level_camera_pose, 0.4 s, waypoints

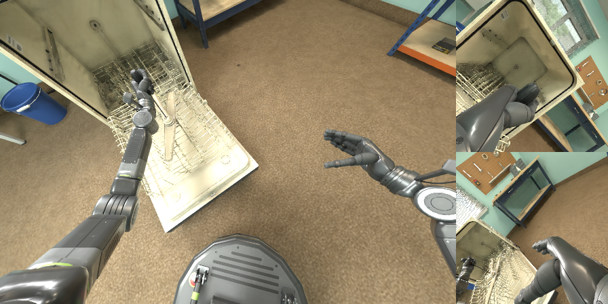R 248 425 191, -93 24 28, 32 15 94, 96, tips 15 -12 123, 21 106 124, 4 106 125, -13 107 122, -28 104 102. L -348 392 541, 46 -6 89, 89 8 -45, 0, tips 37 -76 93, 20 -40 68, 6 -38 66, -11 -36 60, -28 -33 57. Camera 800, -10 91 41, 99 11 0
R562606298407524528532515594096t500500500i500500500m500500500r500500500l500500500 L413598385546494589589508455000t500500500i500500500m500500500r500500500l500500500

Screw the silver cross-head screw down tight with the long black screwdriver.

L405599387501494600600508500000t496494494i502500492m500498494r500494502l500500499
